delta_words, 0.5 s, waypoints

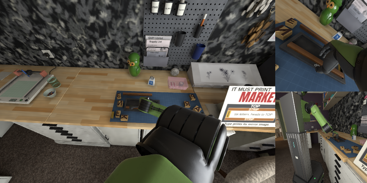R 34 674 407, 0 100 1, 7 0 100, 43, tips 15 17 124, 24 75 125, 6 75 125, -10 40 65. Base. Head -48 50. Camera 1453, 0 77 64, 100 0 0

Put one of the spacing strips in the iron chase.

R near 4 tipnear 1 close 1t500501500i500500500m500500500r500500500 B500500500
